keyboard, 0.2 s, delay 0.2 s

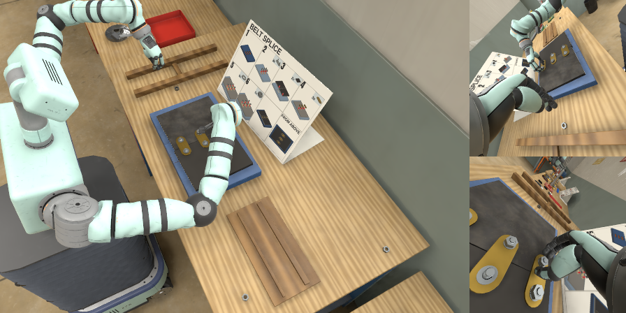R -60 978 788, -2 100 8, -24 -8 97, 28, tips 12 19 104, 18 60 105, 4 59 105. L -276 883 965, -1 100 0, -78 -1 63, 0, tips 11 -49 99, 17 -33 102, 4 -37 102. Base. Camera 1887, 0 83 55, 100 0 0

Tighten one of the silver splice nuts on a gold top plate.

R> x7 thumb 1 5 0 index 1 -3 -1 middle 0 -4 0
